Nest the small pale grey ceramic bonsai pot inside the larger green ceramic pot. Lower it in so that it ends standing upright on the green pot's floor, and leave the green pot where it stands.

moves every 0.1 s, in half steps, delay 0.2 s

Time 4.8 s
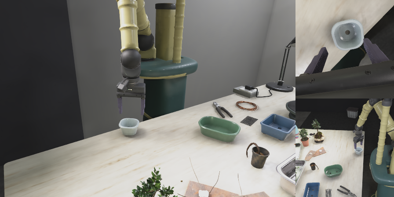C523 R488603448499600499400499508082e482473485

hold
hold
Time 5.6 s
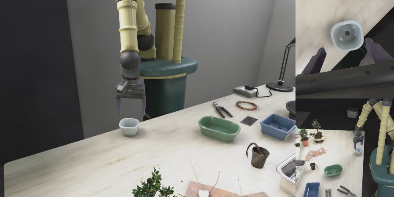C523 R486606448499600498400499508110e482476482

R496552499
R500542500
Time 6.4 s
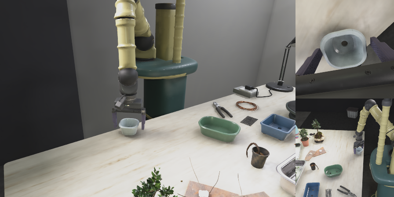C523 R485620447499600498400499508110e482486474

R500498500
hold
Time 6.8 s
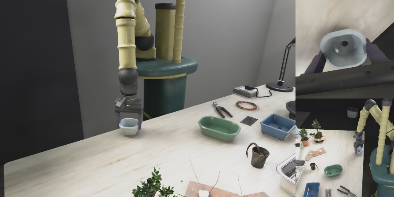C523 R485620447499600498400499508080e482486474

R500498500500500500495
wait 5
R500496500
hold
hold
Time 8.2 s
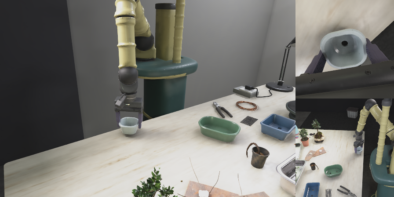C523 R485616447499600498400499508080e482483476

R513434502
R515448503
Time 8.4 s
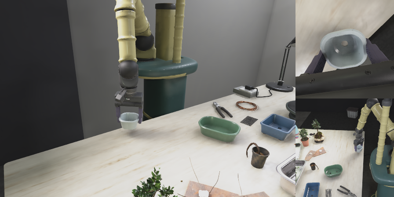C523 R486609447499600498400499508080e482478480

R509472501
hold
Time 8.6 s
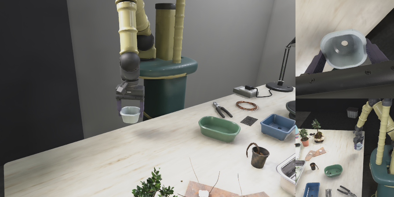C523 R487603448499600498400499508080e482474484

hold
R500498500
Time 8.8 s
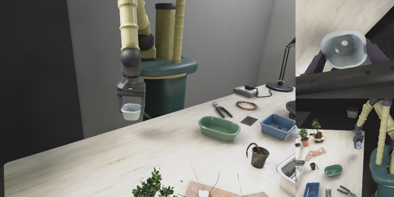C523 R488602448499600499400499508080e483473485

R504496501
R520492499500502500500
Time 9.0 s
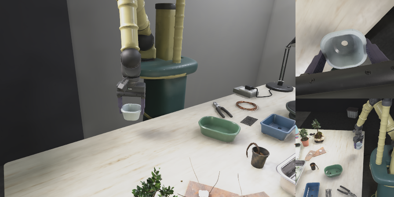C523 R488602448499600499400499508080e483473485

R539488499500506500500
R560484499500510500500
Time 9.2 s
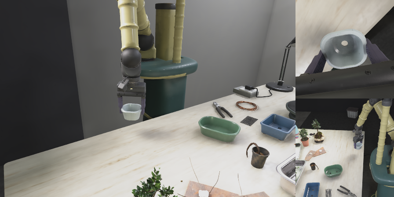C523 R489602447499600499400499509080e484473485

R577482501500512500500
R592480499500514500500
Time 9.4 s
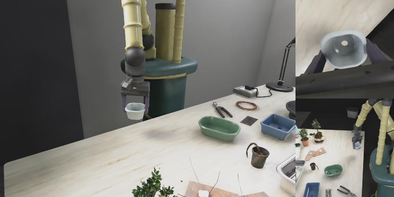C523 R496600447499600499401499512080e488472485

R601480500498514499500
R604484502498514499500
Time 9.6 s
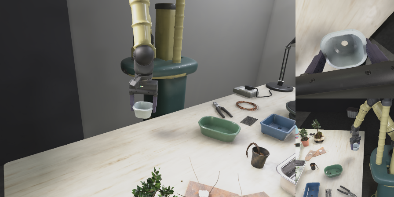C523 R505598447499600499402499517080e495470486

R604488502500514500500
R605492501500514500500
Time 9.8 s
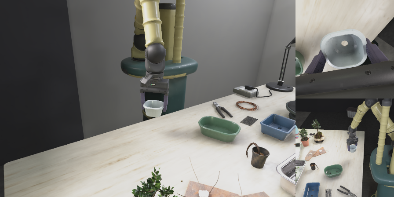C523 R517597447499600498403500523080e503470487

R607496502500514500500
R607498502500514500500
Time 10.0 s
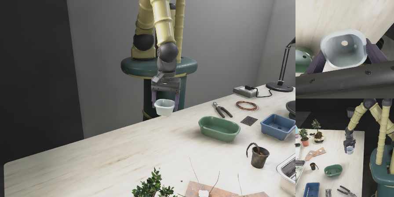C523 R528596447499600498404499528080e511470488

R605500501500512500500
R604500500499512497500
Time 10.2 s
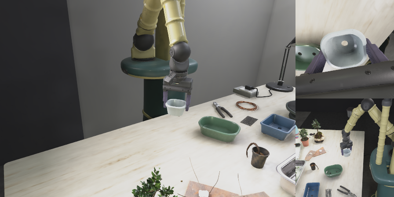C523 R540596447498600499406499533080e519472488

R604502500499514497500e557524504
R604504500500514500500e560528504
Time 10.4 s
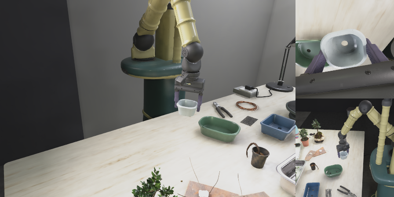C523 R551596447499600499407499537080e526474489

R603510501500514500500
R591516501498514499500
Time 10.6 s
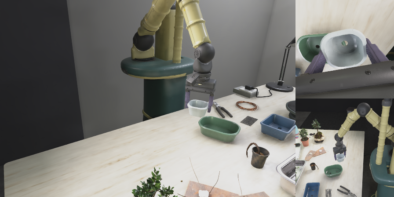C523 R562597447499600499410499543080e533477489

R574518501498512499500
R555518501500510500500
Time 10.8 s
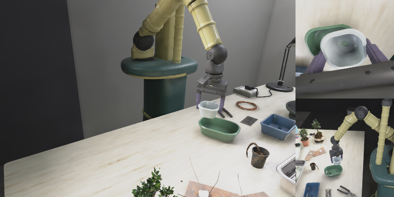C523 R572599447499600499412499547080e540481490

R538516501500508500500
R519508501
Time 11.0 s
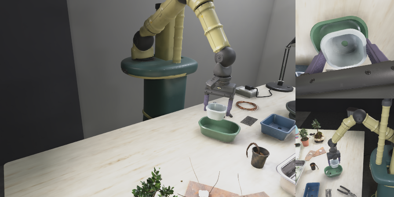C523 R579601447498600499414499551080e544484490

hold
R500496500
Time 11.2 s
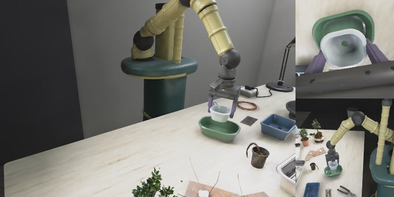C523 R581603447498600499415499552080e546486490

hold
R500500500
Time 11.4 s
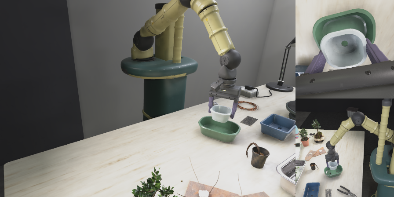C523 R581602447499600499415500552080e546486490

R501510498500502500500
R502524497
R502536497
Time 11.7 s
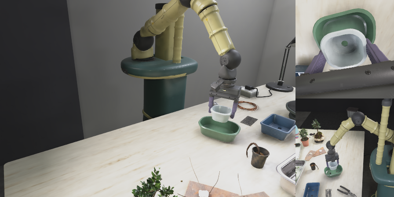C523 R581603447499600499415500552080e546487489

R501542498
R498540499
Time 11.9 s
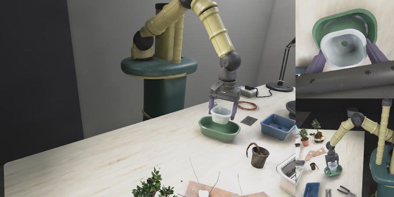C523 R582606446499600499415499553080e548490488

R500534500
R500526500
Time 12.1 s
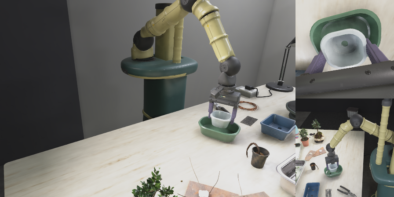C523 R582611446499600499415499553080e549493487

R500516500
R497510501
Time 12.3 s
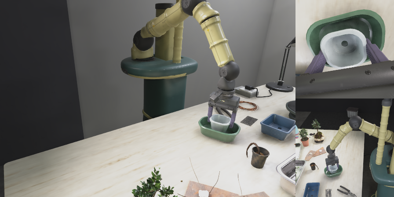C523 R582615446499600499415499553080e550495486

R497504501
R499500502
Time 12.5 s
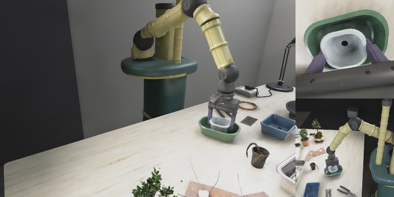C523 R582617446499600499415499553080e550496485

hold
hold
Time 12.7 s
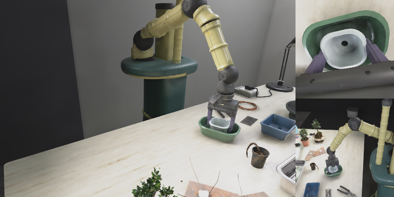C523 R581617446499600499415499553080e550496485

hold
R500500500
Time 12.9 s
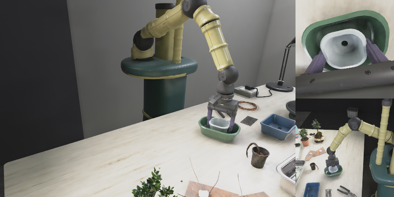C523 R581617446499600499415499553080e550496485

R500502500
R500504500
R500498500
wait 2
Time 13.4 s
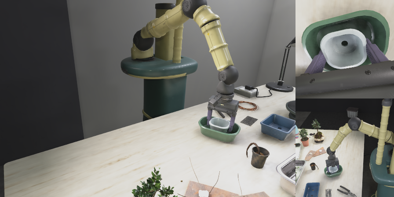C523 R581617446499600499415499553080e550496485

hold
hold
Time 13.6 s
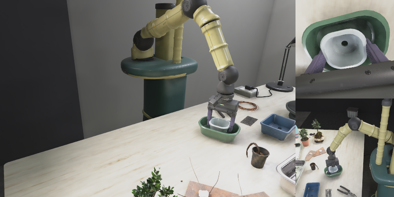C523 R581617446499600499415499553080e550496485

hold
R500500500500500500518
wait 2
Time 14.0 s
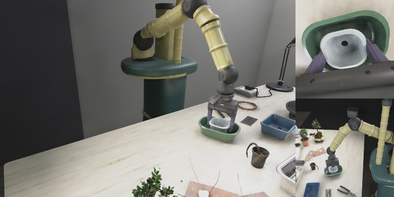C523 R581617446499600499415499553081e550496485

hold
R500496500
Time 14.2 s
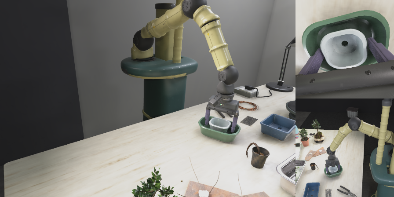C523 R581617446499600499415499553098e550496485

R500482500
R500462500
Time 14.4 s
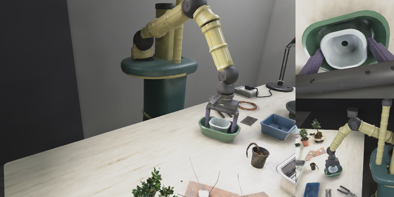C523 R581617446499600499415499553098e550496485

R500442500
R501428498
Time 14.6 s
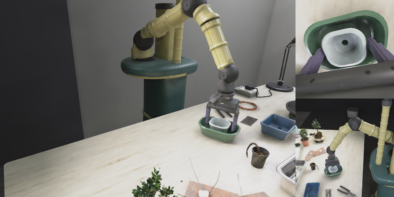C523 R581613446499600499415499553098e549494486

R500418500
R501418503
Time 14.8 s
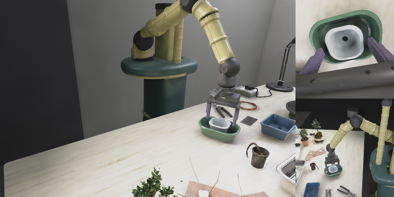C523 R582606445499600499415500553098e547489488

R501430503
R499448502
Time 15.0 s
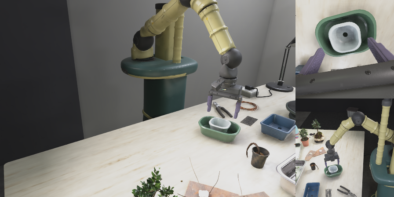C523 R582597446499600499415500553098e545483491

R499472502
hold
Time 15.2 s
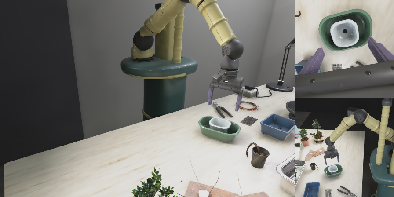C523 R581591446499600499415500553098e543480493

R500500500
hold
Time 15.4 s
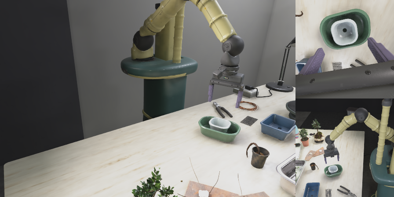C523 R581590446499600499415500553098e543479494

hold
hold
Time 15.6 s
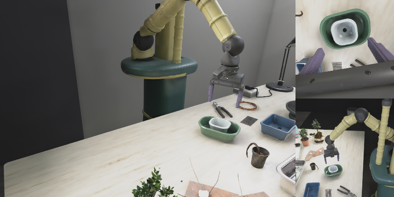C523 R581590446499600499415499553098e543479494

hold
R500502500
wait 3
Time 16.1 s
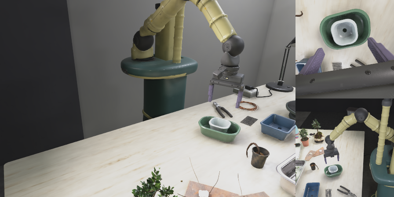C523 R581590446499600499415499553098e543480494

hold
hold
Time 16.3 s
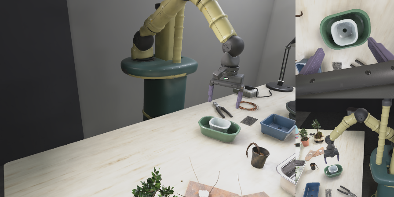C523 R581590446499600499415499553098e543480494

hold
hold
